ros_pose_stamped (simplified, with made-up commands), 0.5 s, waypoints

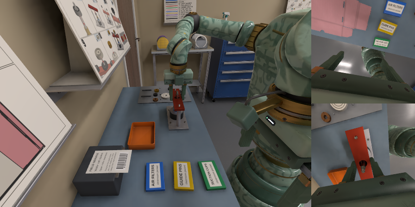R 447 -126 112, 0 0 -100, -100 1 0, 39. L 346 272 188, 0 0 -100, 0 -100 0, 110. Base. Camera 531 438 434, 2 -85 -53, -100 1 -4
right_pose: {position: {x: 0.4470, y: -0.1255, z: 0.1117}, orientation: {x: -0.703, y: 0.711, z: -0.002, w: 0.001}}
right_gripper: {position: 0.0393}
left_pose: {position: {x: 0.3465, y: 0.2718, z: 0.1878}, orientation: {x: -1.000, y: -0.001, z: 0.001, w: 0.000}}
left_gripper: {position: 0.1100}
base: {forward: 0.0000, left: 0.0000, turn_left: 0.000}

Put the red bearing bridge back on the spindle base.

right_pose: {position: {x: 0.4470, y: -0.1249, z: 0.1074}, orientation: {x: -0.703, y: 0.711, z: -0.002, w: 0.001}}
right_gripper: {position: 0.0534}
left_pose: {position: {x: 0.3463, y: 0.2719, z: 0.1879}, orientation: {x: -1.000, y: -0.001, z: 0.000, w: 0.000}}
base: {forward: 0.0000, left: 0.0001, turn_left: 0.000}
